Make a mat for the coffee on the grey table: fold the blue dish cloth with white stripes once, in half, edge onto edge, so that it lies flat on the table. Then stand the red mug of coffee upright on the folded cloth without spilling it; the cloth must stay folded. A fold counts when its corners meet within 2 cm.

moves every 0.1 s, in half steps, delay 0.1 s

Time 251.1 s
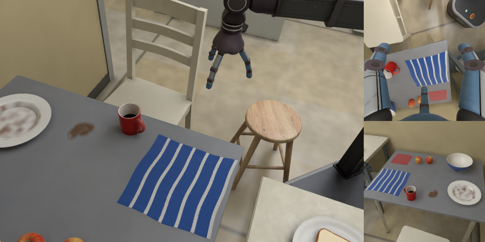C548 R539656445500600500539500408142t500418647i571541647m429541647e564595442

hold
R501500496500510500500t500506500i495497500m505497500
R503500492500526500500t500512500i490494500m510494500
R507500481500548500500t500511500i490494500m510494500
R510500472500572500500t500509499i491495499m509495499
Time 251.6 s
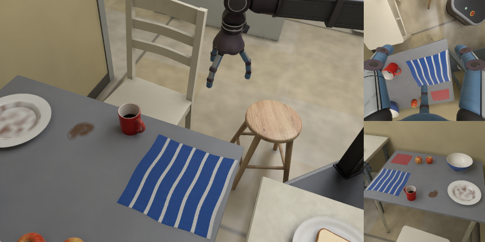C548 R539656444500600500529500404126t500429647i562535647m438535647e564595441

R513500466500588500500t500506500i491495500m509495500
R515500464500598500500t500505500i490495500m510495500
R515500464500602500500t500506500i490494500m510494500
R515500462500604500500t500507500i490494500m510494500
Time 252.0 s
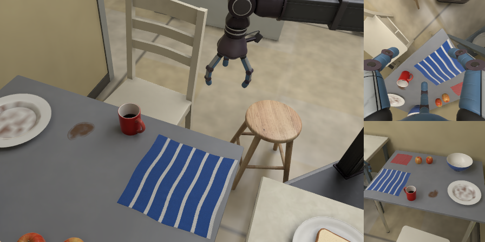C548 R541656440500600500486500401107t500435647i552530647m448530647e566595437

R515500462500604500500t500508500i490494500m510494500
R515500462500604500500t500508500i490494500m510494500
R515500462500604500500t500508500i490494500m510494500
R515500462498604500500t500508500i490494500m510494500
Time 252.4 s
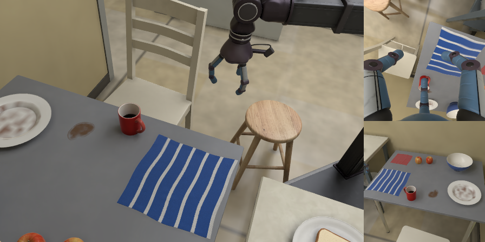C548 R544656434500600500435500424082t500445647i540523647m460523647e568595432

R515500462498604500500t500509500i489494500m511494500
R513500464500604500500t500511500i489494500m511494500
R513500462500604500500t500512500i495497500m505497500
R515500462500604500500t500512500i496498500m504498500
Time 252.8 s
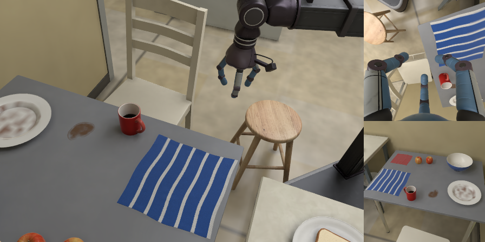C548 R546656428500600500405500470055t500457647i528516647m472516647e571595427

R515500462500606500500t500512500i498499500
R515500464500606500500t500503499i493496498m507496498
R515500462500604500500t500502500i499499500m501499500
R515500462500604500500t500502499i498499499m502499499
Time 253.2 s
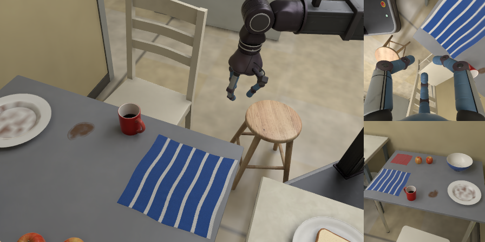C548 R548656422500600500404500526041t500468646i523514646m477514646e573595422

R515500462498604500500t500508499i494496498m506496498
R515500462498604500500t500502500i502501500m498501500
R515500462500604500500t500500501
R515500462500604500500
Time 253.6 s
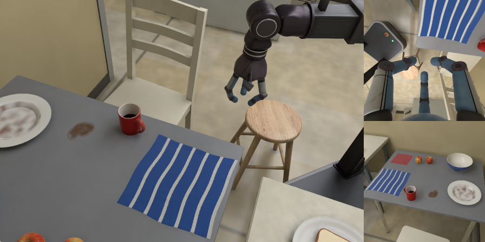C548 R551656416500600500432500574036t500472646i522512645m478512645e575595417

R515500462500604500500
R515500462500604500500
R513500466500594500500
R512500472500580500500
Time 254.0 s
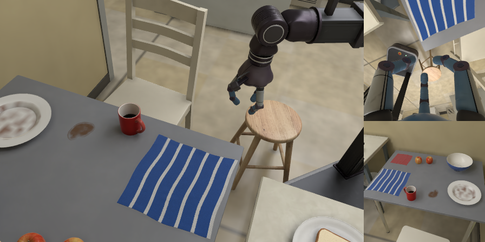C548 R553656410500600500482500598042t500471647i525514646m475514646e578595412

R507500481500556500500
R505500489
hold
hold
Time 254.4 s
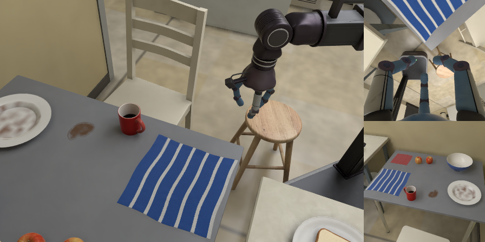C548 R554656407500600500512500599042t500471647i525514646m475514646e579595409

R500500500500502500500
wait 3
R500502500
R500510500e500510500
R500520500e500520500
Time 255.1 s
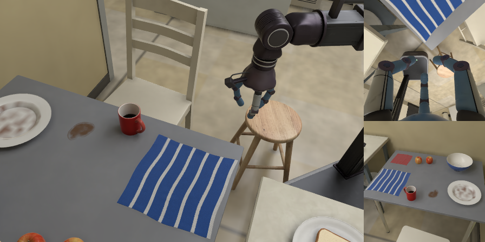C548 R554657407500600500513500599042t500471647i525514646m475514646e579595409

R500534500e500534500
R500546500e500546500
R500558500e500554500
R500568500e500558500
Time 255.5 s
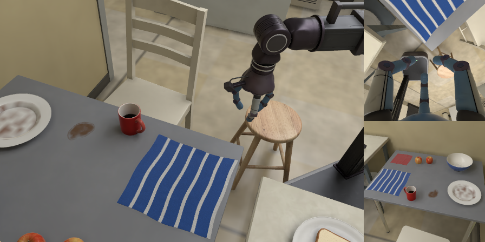C548 R554661407500600500513500599042t500471647i525514646m475514646e579599409

R500574500e500562500
R500574500e500562500
R500576500e500562500
R500574500e500562500
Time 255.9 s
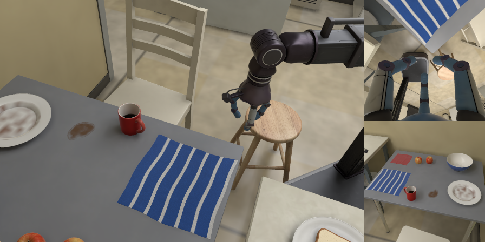C548 R554670407500600500513500599042t500471647i525514646m475514646e579609409

R500574500e500562500
R500574500e500562500
R500576500e500562500
R500576500e500562500
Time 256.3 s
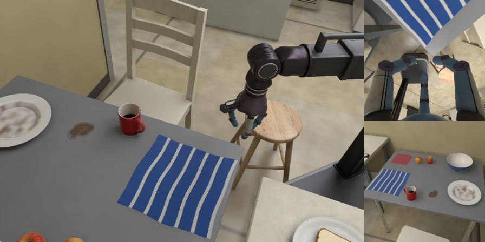C548 R554680407500600500513500599042t500471647i525514646m475514646e579619409

R500576500e500562500
R500576500e500562500
R500574500e500562500
R500576500e500562500
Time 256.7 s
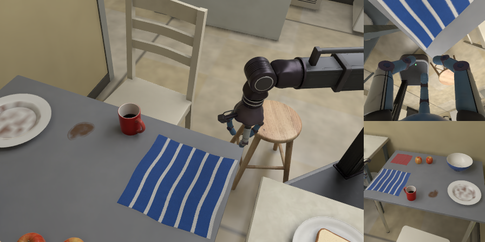C548 R554690407500600500513500599042t500471647i525514646m475514646e579629409

R500576500e500562500
R500576500e500562500
R500574500e500562500
R500574500e500562500
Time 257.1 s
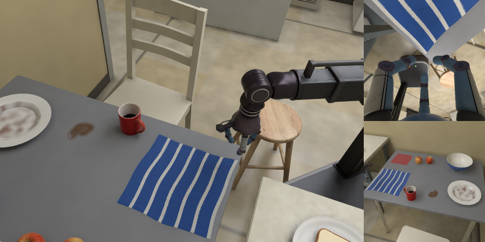C548 R554702407500600500513500599042t500471647i525514646m475514646e579641409

R500576500e500562500
R500572500e500562500
R500566500e500562500
R500554500e500554500
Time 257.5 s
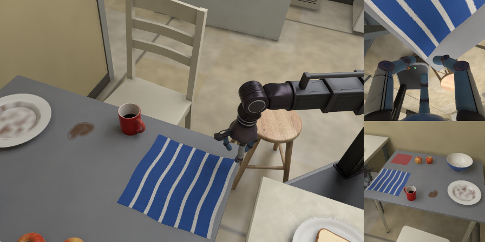C548 R554710407500600500513500599042t500471647i525514646m475514646e579649409

R500538500e500538500
hold
hold
hold
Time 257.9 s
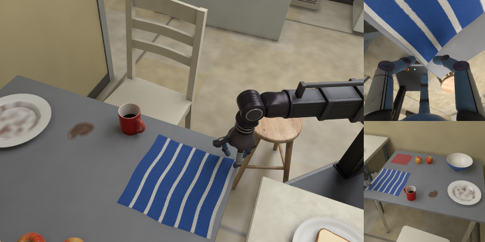C548 R554717407500600500513500599042t500471647i525514646m475514646e579656409

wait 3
R498502500
R500504500
R500506500
R500506500
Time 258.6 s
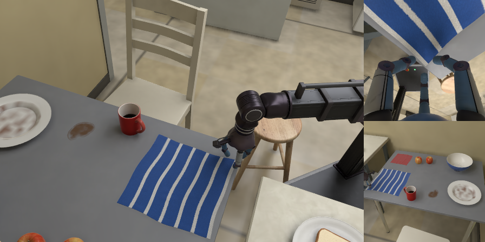C548 R554718407500600500513500599042t500471647i525514646m475514646e579656409

R500508500
R500508500
R500510500
R500510500
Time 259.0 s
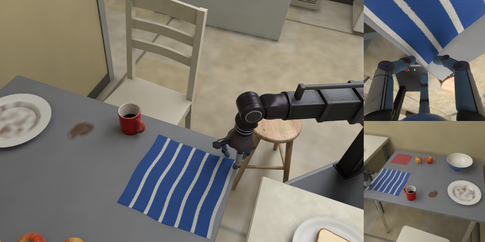C548 R554719407500600500513500599042t500471647i525514646m475514646e579658409

R500512500
R500512500
R500514500
R500514500
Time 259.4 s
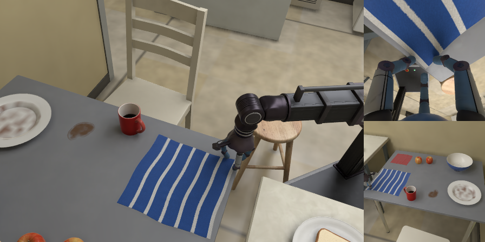C548 R554721407500600500513500599042t500471647i525514646m475514646e579659409

R500514500
R500500500e500500500
Rm500500501
Ri500500502
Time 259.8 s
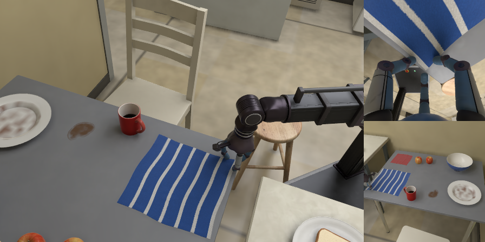C548 R554722406500600500514500599041t500472646i525514645m475514646e579661409

hold
Ri501500502
Rt500501500i500500501m501500500
Rt500505500i496498500m504498500
R498500498
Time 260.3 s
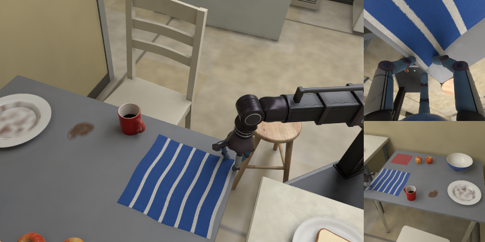C548 R554722407500600500513500599039t500473647i524513646m476514647e579660409

Rt500505500i496498500m504497500
R496500499t500505500i496498500m504497500
R496500499t500505500m504497500
R496500499t500505500i497498501m504498500
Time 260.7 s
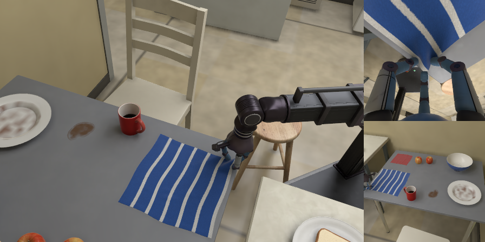C548 R554722406500600500513500599028t500478647i519511646m480511647e579660409

R496500499t500505500i497498501m505498500
R496500499t500505500i497498500m504498500
R495500497t500505500i496497500m504498500
R495500497t500505500m504497500
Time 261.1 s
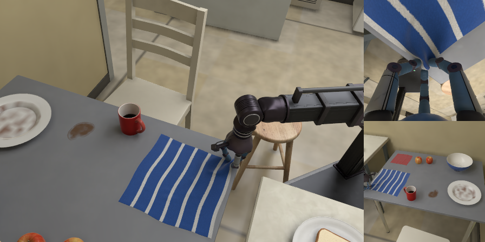C548 R553722406500600500513500599016t500485647i514509646m486508647e578660409

Rt500505500i497498501m504497500
R496500499t500505500i497498501m505497500
R496500499t500505500i496498500m505498500
R495500497t500505500i496497500m505498500
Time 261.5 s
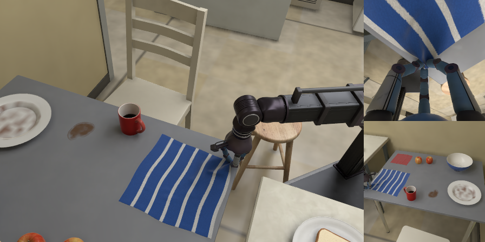C548 R553722406500600500513500599005t500491647i510507646m490505647e578660408

R495500497t500505500i496497500m505497500
Rt500506500m505497500
Rt500502499i500499499m506496499
R494502499t500506497i494495497m507496496
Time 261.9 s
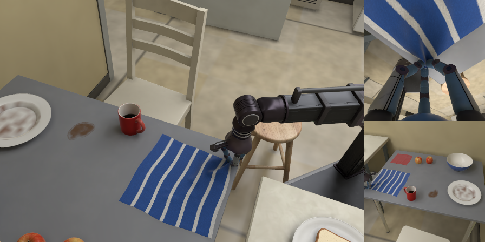C548 R553721406500600500513500599003t500493648i509507648m492506648e577660408

Rt500511494i487491493m513492492
R494502497t500516492i482488489m519489488
Rt500517491i481488488m520488487
Rt500516491
Ri482487488
R496494499e500494500
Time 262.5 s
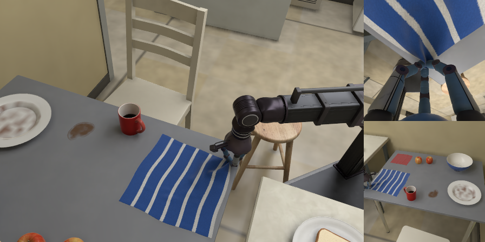C548 R552722406501600500513500599001t500494647i508507647m492506647e577660408

R496482499e500480500
R498468498e500468500
R500462500e500464500
hold
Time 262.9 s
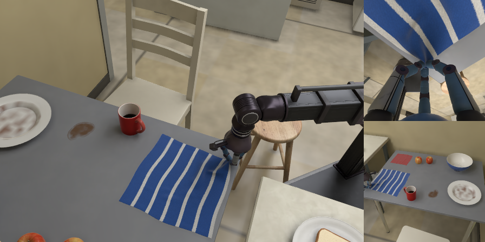C548 R552719405500600500513500599001t500494648i509507647m492505648e577658408

hold
hold
hold
R500498502491500505500
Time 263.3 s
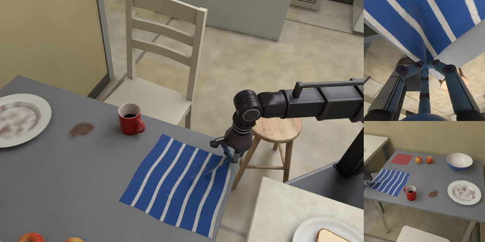C548 R552716405500600500513500599001t500494648i509507647m492505648e577655408

R500496502479500511500
R501492506464500517500
R501482508451500523500
R493472511443500526500
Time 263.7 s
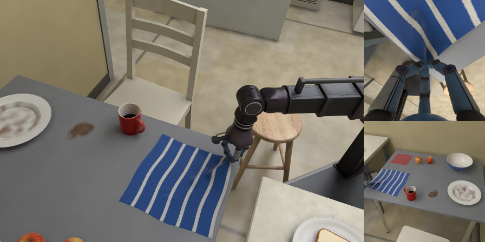C548 R552715405493599485513516598001t500494648i509507647m492505648e581655416

R484458514439500529500
R463448523441500528500
R444442532445498528500
R436448535460484530500
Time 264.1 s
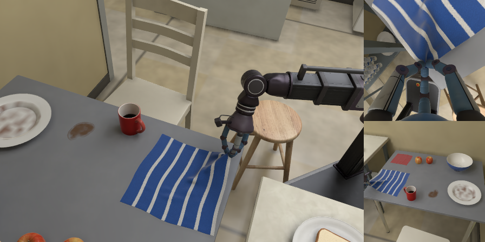C548 R548709407481589458509544589001t500494648i509507647m492505648e585655429

R436458533477468536500
R442470530491456540500
R445478528502452542500
R447484528506450544500
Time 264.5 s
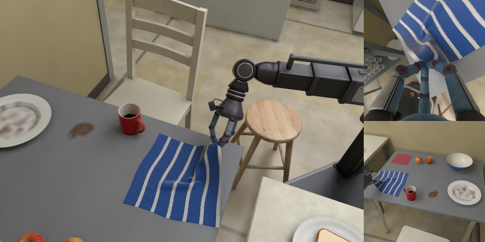C548 R538703412474578443485555582001t500494648i508507647m492505647e580655442

R447486526510450545500
R447488526512450545500
R445492526514450544500
R445494526516450544500
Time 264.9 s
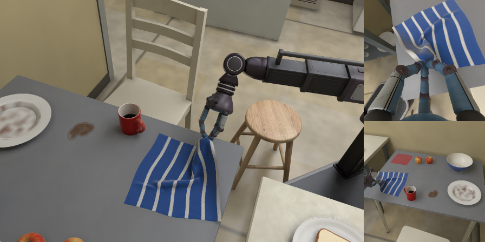C548 R530700416472574439451544576001t500494647i508507647m492505647e573655448

R445496524518450542500
R445498526518450542500
R445500526520450542500
R445502526522450541500
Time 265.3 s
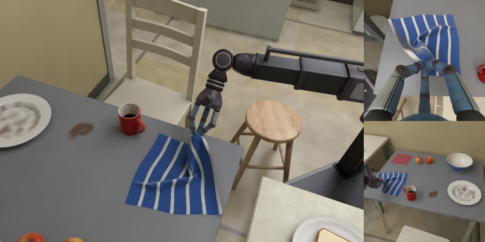C548 R521700419471573438425523562001t500494648i508507648m493506647e564655452

R445504526522450541500
R447506526524450539500
R447508524525450537500
R447512524527448537500
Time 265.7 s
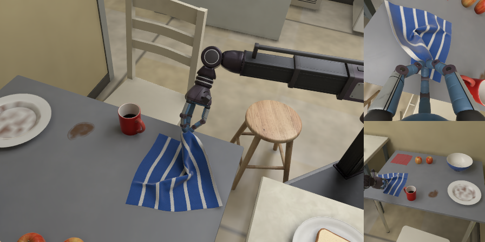C548 R512701424472575439407495537001t500494648i508507648m493506647e553655456

R445514524529448534500
R445516524529448532500
R447518524530448530500
R446522522534448528500
